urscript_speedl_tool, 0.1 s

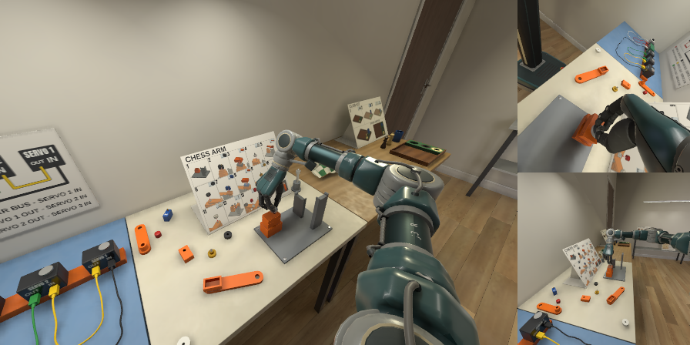R 49 463 503, 13 99 6, -80 14 -59, 6, tips 14 35 124, 25 56 126, 6 55 124, -10 43 56, -22 42 51. Base. Head -44 33. Camera 1369, 0 54 84, 100 0 0

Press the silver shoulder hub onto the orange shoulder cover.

speedl(in_tool([-0.001, 0.002, 0.024, -0.03, 0.04, -0.01]), a=5)
rq_move(255)
set_thumb([0.000, 0.000, 0.000])
set_index([-0.005, -0.011, -0.010])
set_middle([0.000, 0.000, 0.000])
set_ring([0.000, 0.000, 0.000])
set_little([0.000, 0.000, 0.000])
set_base([0.000, 0.000, 0.00])
set_head([0.00, 0.00])
